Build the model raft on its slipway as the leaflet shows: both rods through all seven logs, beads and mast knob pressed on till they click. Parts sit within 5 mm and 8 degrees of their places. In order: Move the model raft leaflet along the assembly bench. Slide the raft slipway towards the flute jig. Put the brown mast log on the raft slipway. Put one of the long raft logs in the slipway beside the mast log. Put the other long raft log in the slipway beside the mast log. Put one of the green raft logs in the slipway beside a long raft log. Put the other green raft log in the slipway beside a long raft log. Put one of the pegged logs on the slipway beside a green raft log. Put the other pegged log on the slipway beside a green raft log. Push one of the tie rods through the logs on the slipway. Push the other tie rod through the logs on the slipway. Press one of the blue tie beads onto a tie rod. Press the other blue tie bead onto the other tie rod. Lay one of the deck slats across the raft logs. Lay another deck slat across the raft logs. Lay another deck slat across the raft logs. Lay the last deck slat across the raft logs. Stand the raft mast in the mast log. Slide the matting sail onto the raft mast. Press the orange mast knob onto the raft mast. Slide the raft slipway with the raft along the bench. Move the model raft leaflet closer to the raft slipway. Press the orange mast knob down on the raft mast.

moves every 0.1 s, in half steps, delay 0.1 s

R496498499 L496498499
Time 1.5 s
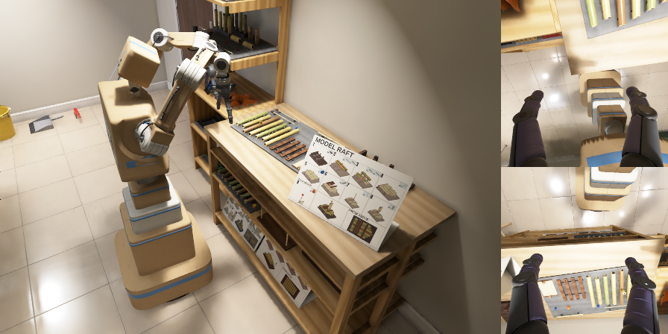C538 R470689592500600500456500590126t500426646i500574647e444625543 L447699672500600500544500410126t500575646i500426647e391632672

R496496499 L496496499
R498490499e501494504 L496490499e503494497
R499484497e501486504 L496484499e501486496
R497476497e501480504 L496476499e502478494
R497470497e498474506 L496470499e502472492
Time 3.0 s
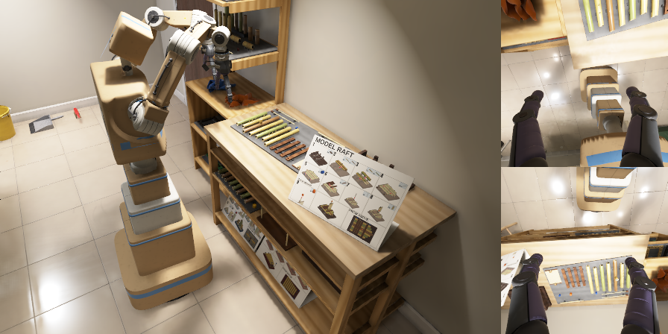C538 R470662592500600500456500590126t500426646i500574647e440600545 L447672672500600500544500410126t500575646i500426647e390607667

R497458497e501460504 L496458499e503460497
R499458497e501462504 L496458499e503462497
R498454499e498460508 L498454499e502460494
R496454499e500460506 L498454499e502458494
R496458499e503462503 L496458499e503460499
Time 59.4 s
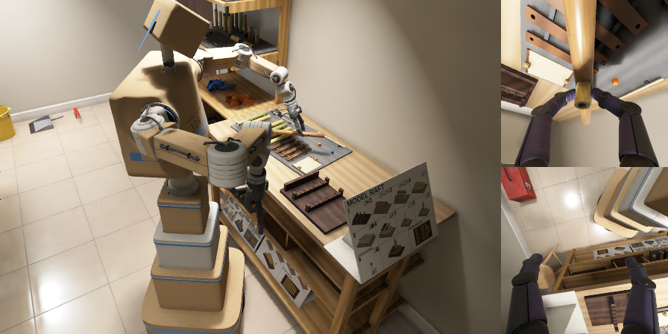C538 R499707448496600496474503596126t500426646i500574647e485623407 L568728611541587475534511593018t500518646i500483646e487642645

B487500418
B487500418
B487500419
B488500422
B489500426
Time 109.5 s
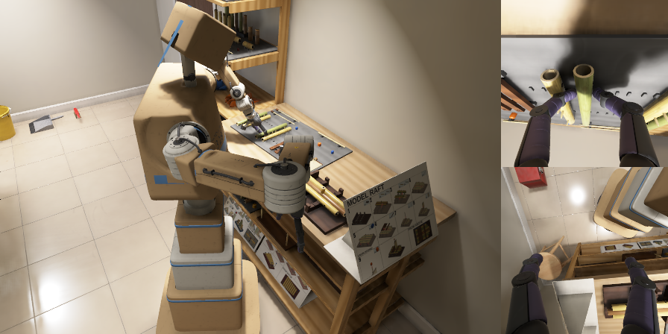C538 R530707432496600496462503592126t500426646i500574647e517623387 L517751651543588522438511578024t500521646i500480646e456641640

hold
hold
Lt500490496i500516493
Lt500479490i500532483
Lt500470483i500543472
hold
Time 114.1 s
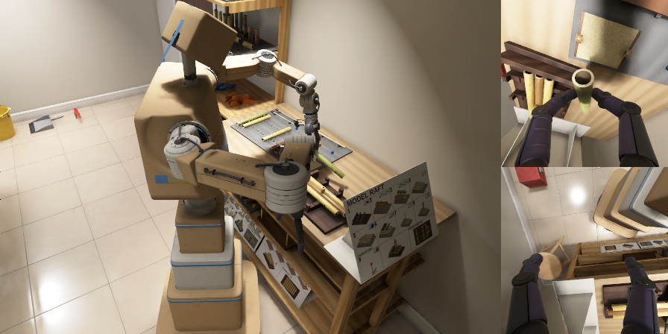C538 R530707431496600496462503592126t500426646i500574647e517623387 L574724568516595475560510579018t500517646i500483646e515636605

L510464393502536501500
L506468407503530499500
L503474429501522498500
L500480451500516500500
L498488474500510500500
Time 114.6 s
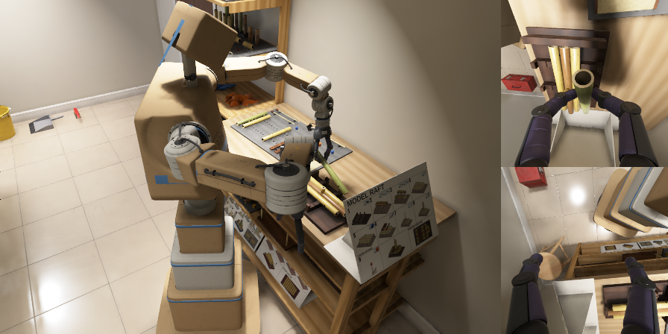C538 R530707431496600496462503592126t500426646i500574647e517623387 L577716542508596473581510558018t500517646i500483646e523632584

hold
hold
hold
hold
hold
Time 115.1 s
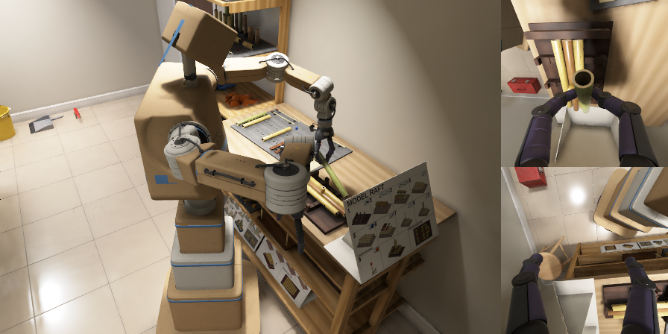C538 R530707431496600496462503592126t500426646i500574647e517623387 L577715539507596473583510554018t500517646i500483646e524631580

L494498505
hold
hold
hold
L493504503493498495500
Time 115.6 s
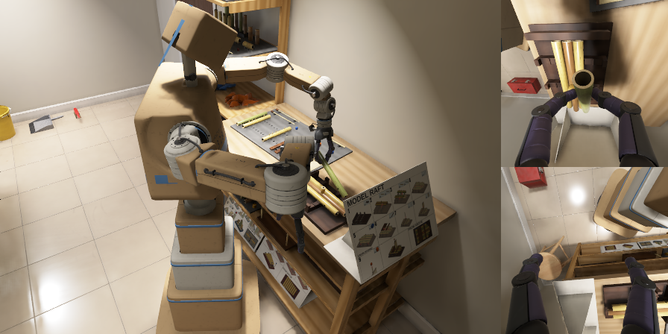C538 R530707431496600496462503592126t500426646i500574647e517623387 L577715539507596473583510554018t500517646i500483646e524631581

L492512504486498493500
L493516507479498488500t500484493i500523490
L494518508477496484500t500486494i500521491
L495514507479496485500t500483492i500526488
L495510504482498490500t500480490i500530485
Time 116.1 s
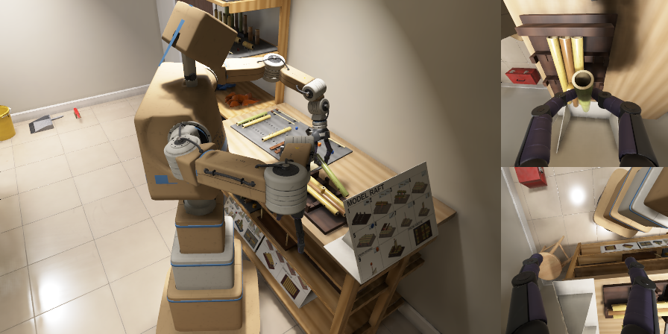C538 R530707431496600496462503592126t500426646i500574647e517623387 L576719540516590460583510555018t500517646i500483646e519638597

Lt500481491i500529486
L497500501497498498500t500486495i500521491
hold
hold
Lt500486494
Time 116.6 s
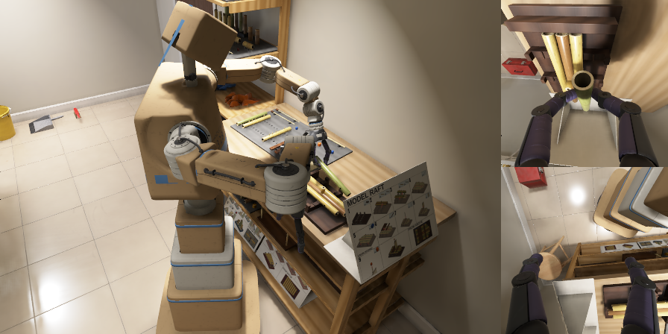C538 R530707431496600496462503592126t500426646i500574647e517623387 L576720540520587455583510556018t500518646i500483646e517640599

hold
hold
L497496501
hold
hold
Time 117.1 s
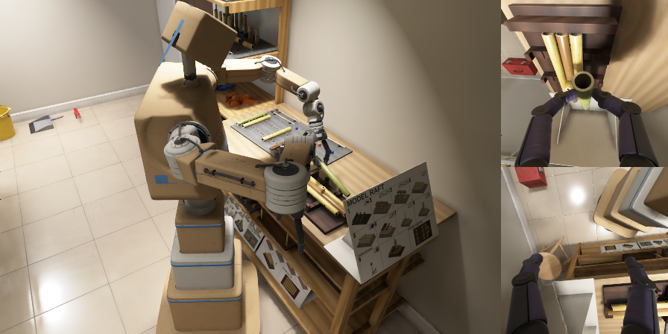C538 R530707431496600496462503592126t500426646i500574647e517623387 L576720540520587455582511556018t500517646i500483646e517640599

hold
L497514501495500497500
L498532499492502494500
L499540502492502494500t500484493i500523489
L497540501493500495500t500486494i500521491
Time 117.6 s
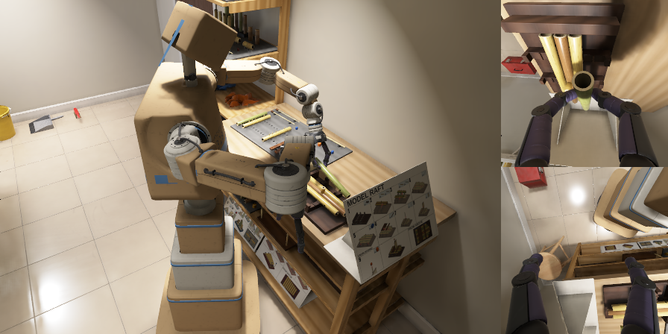C538 R530707431496600496462503592126t500426646i500574647e517623387 L576724540521585452583511555018t500517646i500483646e517643600

L497538501
L497534501
L497530501
L496526499
L496518499
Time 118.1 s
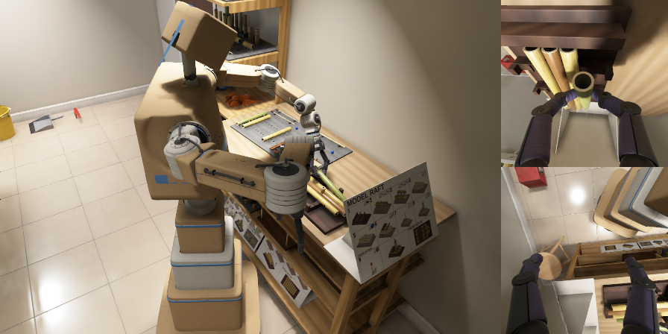C538 R530707431496600496462503592126t500426646i500574647e517623387 L576734540522583450583511554018t500517646i500483646e516650599

L497512501
hold
hold
hold
L497498501t500493497i500511496
Lt500501500i500501500
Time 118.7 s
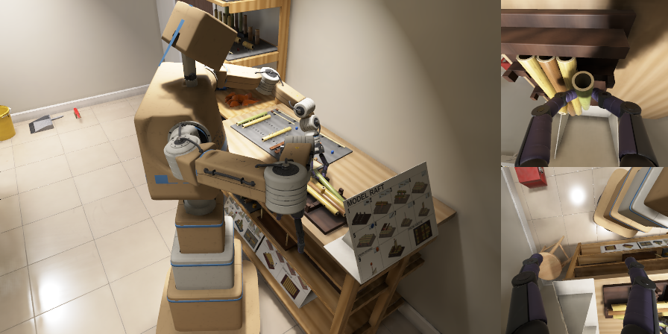C538 R530707431496600496462503592126t500426646i500574647e517623387 L576738540522583450583511554018t500517646i500483646e516652597

Lt500502500i500498500
Lt500503500i500496500
Lt500503500i500496500
hold
Lt500502500i500498500
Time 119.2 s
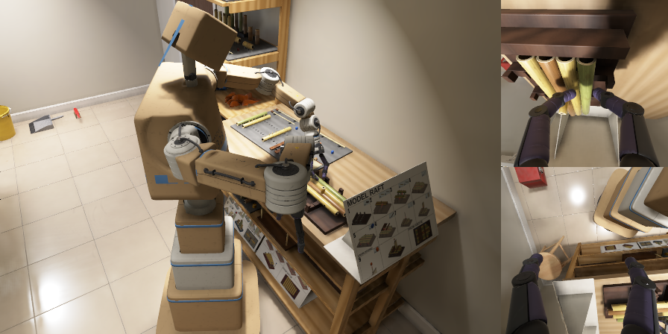C538 R530707431496600496462503592126t500426646i500574647e517623387 L576738540522583450583511554026t500522646i500479646e516652597

Li500498500
Lt500501500
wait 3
L497488501
L497476501e503482502
L496466499
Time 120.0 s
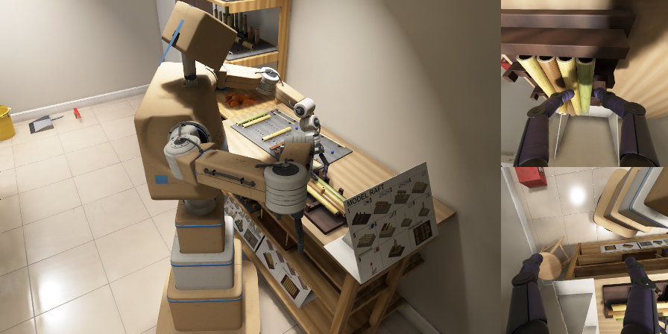C538 R530707431496600496462503592126t500426646i500574647e517623387 L576737540522583450583511554030t500524646i500477647e516652598

L496460499
L498444499
L498426499
L495410504502502501500
L493398510504510501500
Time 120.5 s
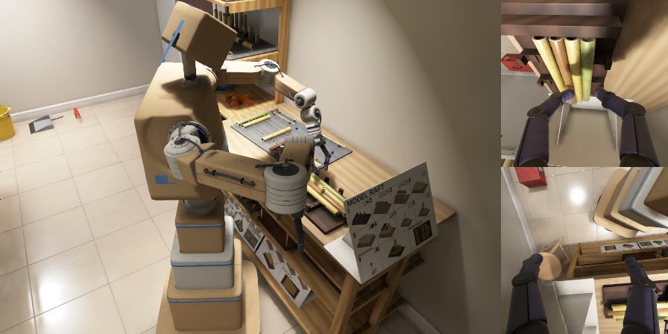C538 R530707431496600496462503592126t500426646i500574647e517623387 L576724540523583450583510555030t500524646i500476647e516644602

L490412525512524501500
L483448542520542502500
L478480553525552503500
L478490557528556502500
L478494557528556502500
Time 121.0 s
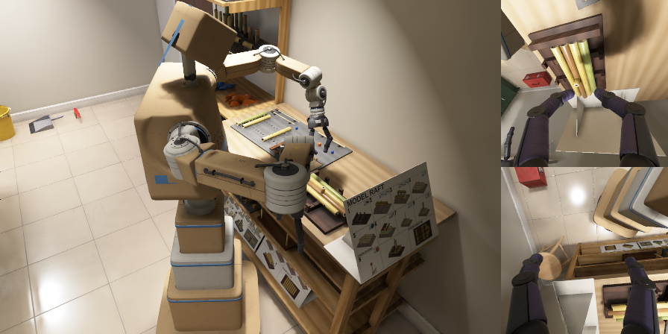C538 R530707431496600496462503592126t500426646i500574647e517623387 L573708549510590457595505532031t500524646i500476647e517629601

L476496556528556502500
L474496555529556500500
L473496557528558498500
L472498558527558492500e501482488
L472498558525556488500e492484512
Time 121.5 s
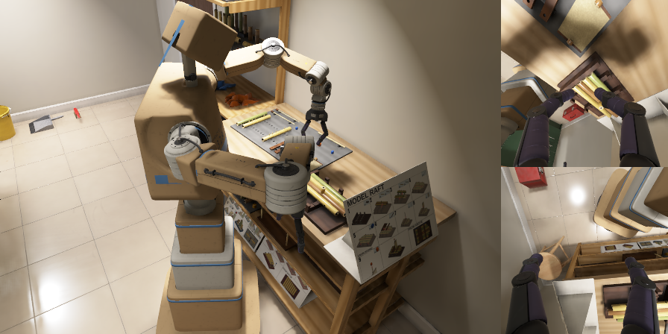C538 R530707431496600496462503592126t500426646i500574647e517623387 L567707566493598482597502476031t500524646i500476647e519618592

L472498558523556484500e485484529
L470498557521556483500e477488545
L472496558520556482500
L472498558518554481500
L471498556516552480500e461502560
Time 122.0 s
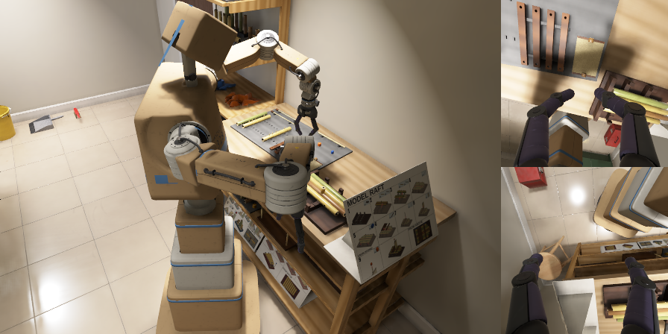C538 R530707431496600496462503592126t500426646i500574647e517623387 L561707581504600502576498435031t500524646i500476647e514615602

L474498552515550481500e458510561
L477498545516544484500e462516552
L483498532511532488500e468512539
L489498519507518493500e482510522
L494498508504508498500e495504507
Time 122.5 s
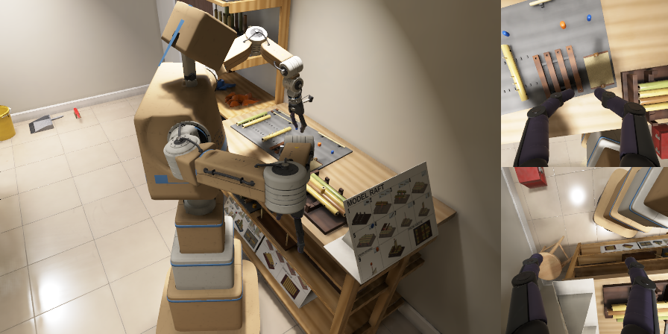C538 R530707431496600496462503592126t500426646i500574647e517623387 L556707594523597509540499409030t500524646i500476647e502617619

hold
hold
hold
hold
hold
B497506503
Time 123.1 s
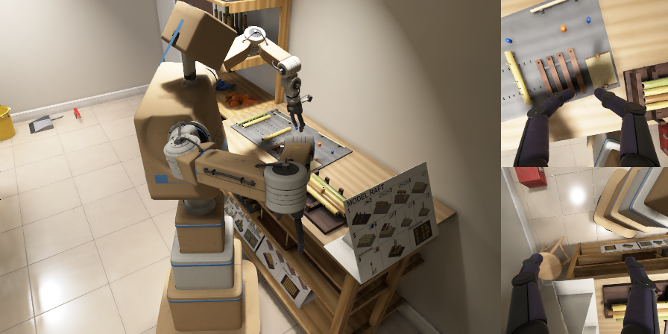C538 R530707431496600496462503592126t500426646i500574647e517623387 L556707595523597510539500408031t500524646i500476647e502617619

B492517509
B487528515
B482537520
B479543523
B478545525
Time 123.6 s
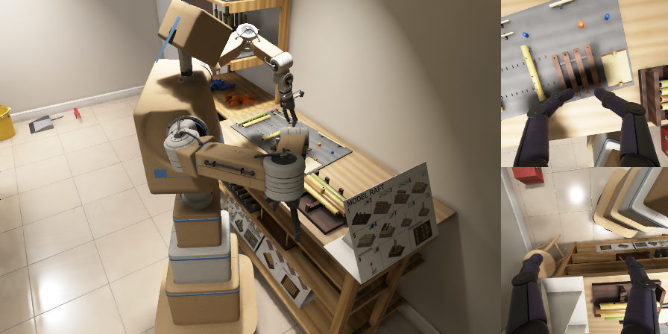C538 R527707445497600496458503591126t500426646i500574647e516623401 L546707610523597511543500410031t500524646i500476647e490617632

B478545525
B482538521
B486531517
B490520511
B495510505
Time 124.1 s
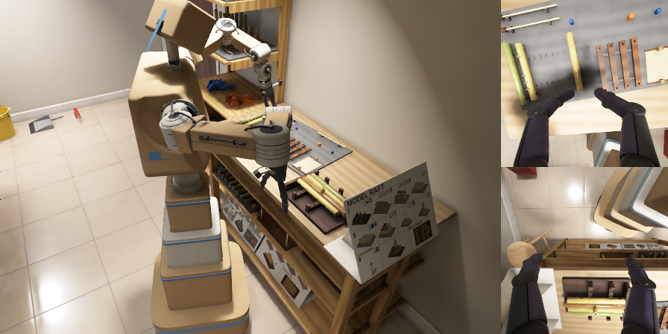C538 R520707473497600495451503587126t500426646i500574647e512623427 L525708639522597512550500413031t500524646i500476647e469617655

B497510506
B495519511
B491531517
B488541522
B486547525
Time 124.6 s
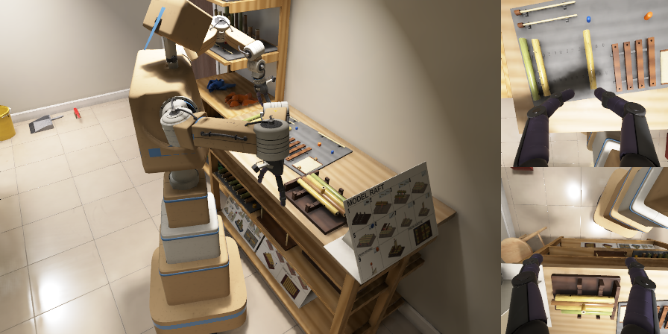C538 R518707484497600496447502585126t500426646i500574647e511623440 L517707649521597514553501415031t500524646i500476647e459617666

B485549526
B486546525
B488538521
B492528515
B496516509
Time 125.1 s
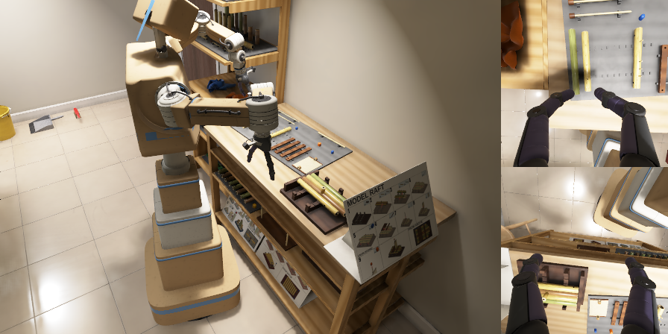C538 R509706516498600494440503580126t500426646i500574647e507623469 L493708681520597515560500420031t500524646i500476647e435617690

hold
hold
hold
hold
R494496502 L494500502t500499500i500501500
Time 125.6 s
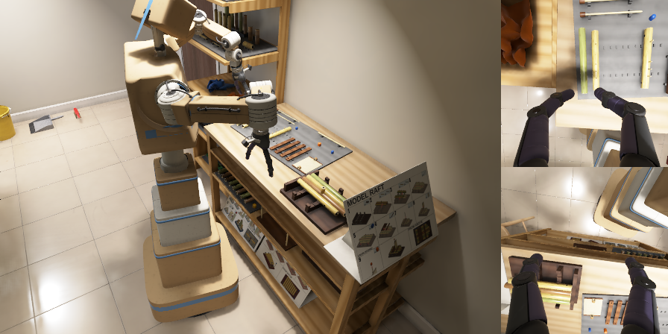C538 R508707520497600495439502579126t500426646i500574647e506623474 L490707684520597516562500421031t500524646i500476647e431616693

L497516500t500496499i500505499
L500534497t500487496i500519494
L500554497t500495499i500508498e514546501
L496570498t500487496i500519493
L494574500t500506502i500491503
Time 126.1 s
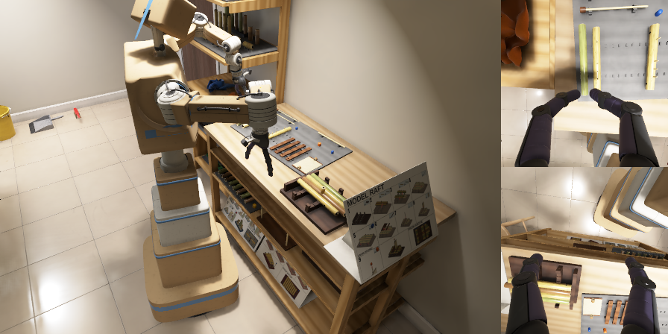C538 R508707520498600495439503579126t500426646i500574647e506623474 L490717684519597516562501421010t500515644i500488643e433625694

L496570498500500497500
L496554498
R499498498 L497536500
L499518498
hold
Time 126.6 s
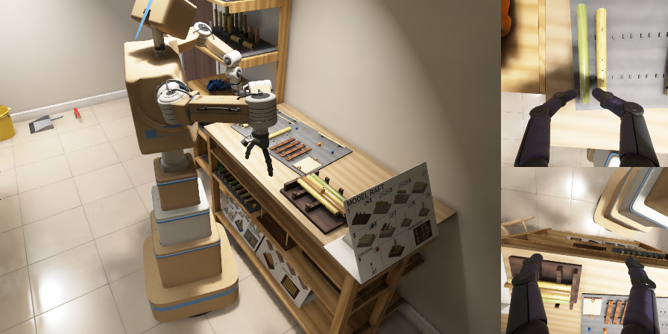C538 R508707520498600495439503579126t500426646i500574647e506623474 L489732685520597516562500421023t500520645i500480646e435632693

hold
hold
L497520500
L498542501
L500552500500502500500
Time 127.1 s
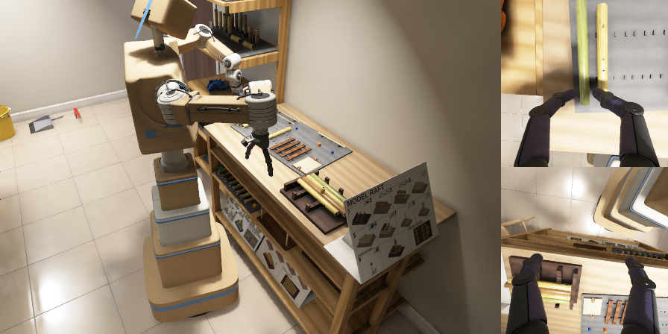C538 R508707520498600495439503579126t500426646i500574647e506623474 L489737685520597516562500421024t500521646i500480646e436635692

L499550498
L497540500
L497532500
L496530498
L499524498
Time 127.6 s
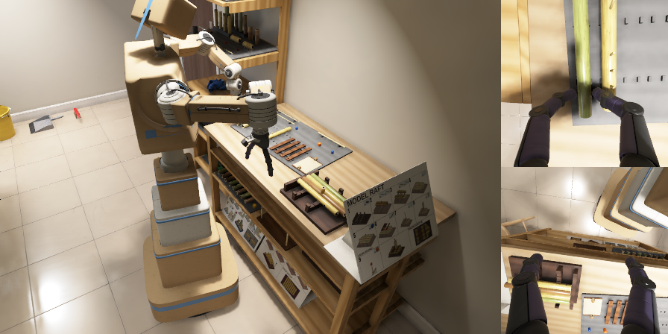C538 R508707520498600495439503579126t500426646i500574647e506623474 L489749685520597516561500421024t500521646i500480646e438643690

L499514498
hold
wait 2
Lt500496500i500504500
hold
Li500504500
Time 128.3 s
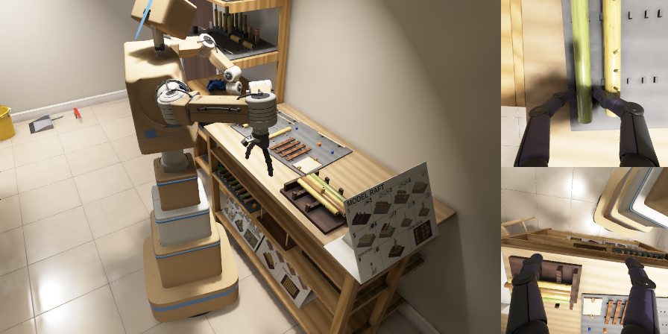C538 R508707520498600495439503579126t500426646i500574647e506623474 L489751685520597516561500421023t500520646i500480646e439644690

Lt500495498i500508497
Lt500484493i500525488
Lt500473486i500539477
Lt500471484i500542474
Lt500471484
hold
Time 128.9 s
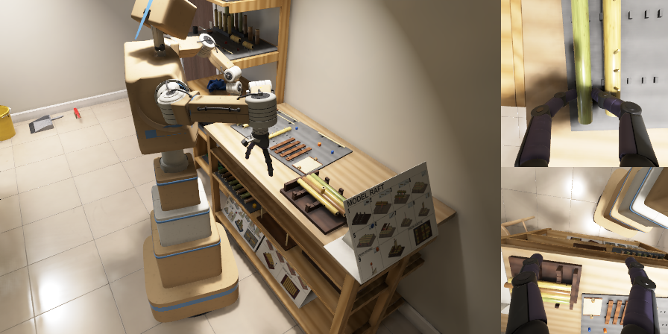C538 R508707520498600495439503579126t500426646i500574647e506623474 L489751685520597516561500421017t500517645i500483645e439644690

hold
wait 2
L497490500
L499480498
L499466498
L499452498
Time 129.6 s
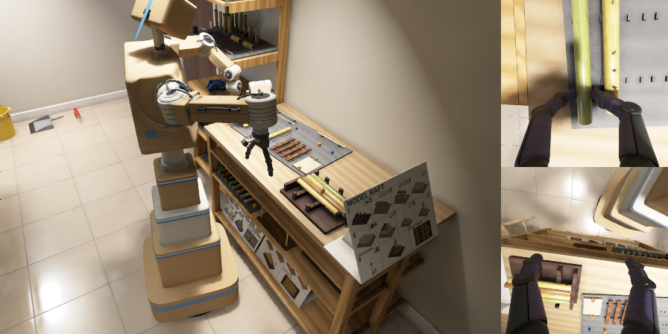C538 R508707520498600495439503579126t500426646i500574647e506623474 L489749685520597516561500421017t500516645i500483645e438643690

L499436498
L499420498
L499420498
L499432498
L499456498
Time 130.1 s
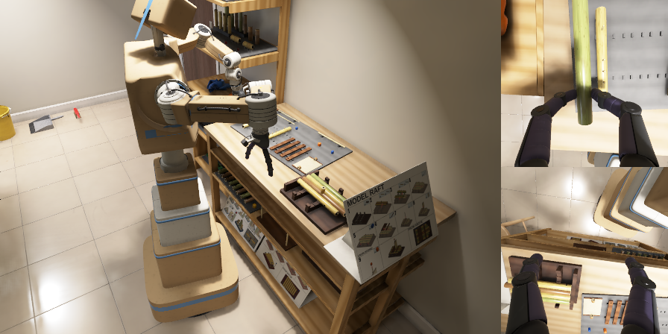C538 R508707520498600495439503579126t500426646i500574647e506623474 L489729685521597516561500421017t500516645i500483645e434631694

L499480498
hold
hold
hold
L497474500e503484497
L497450500e499468498
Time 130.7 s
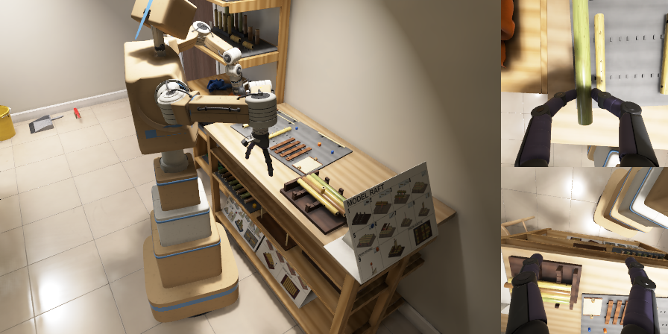C538 R508707520498600495439503579126t500426646i500574647e506623474 L489727685520597516561500421017t500516645i500483645e434630694

L497424497
L499408493500504500500
L509398479498516504500
L516400463496528511500
L523420447496542517500
